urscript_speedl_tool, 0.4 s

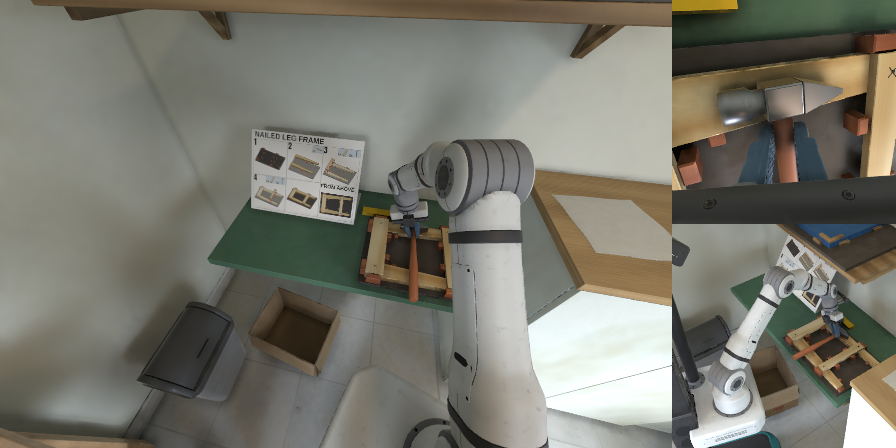R 265 638 551, 33 94 -8, 92 -34 -20, 17. Base. Head 29 47. Camera 1508, 0 73 68, 100 0 0

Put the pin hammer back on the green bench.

speedl(in_tool([0.003, 0.012, -0.025, 0.00, 0.00, 0.00]), a=5)
rq_move(254)
set_base([0.000, 0.000, 0.000])
set_head([0.00, 0.00])
